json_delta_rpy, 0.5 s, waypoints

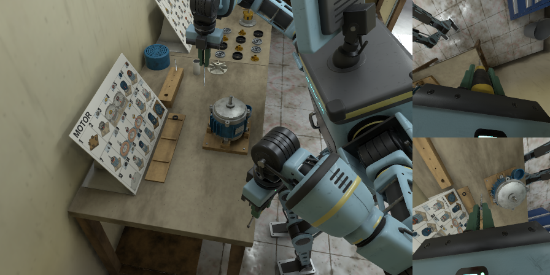R 483 -198 290, 1 -2 -100, -93 38 -1, 8. L 393 351 257, 0 0 -100, 77 64 0, 29. Base. Camera 559 726 927, -6 -67 -74, -100 9 1

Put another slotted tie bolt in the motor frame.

{"right": {"position": {"x": -61.2, "y": 147.3, "z": -9.8}, "rotation": {"roll": -0.2, "pitch": 0.2, "yaw": 6.3}, "grip": 0.00}, "left": {"position": {"x": -0.3, "y": 0.1, "z": 0.3}, "grip": 0.00}, "base": {"forward": -0.1, "left": -0.1, "turn_left": 0.0}}
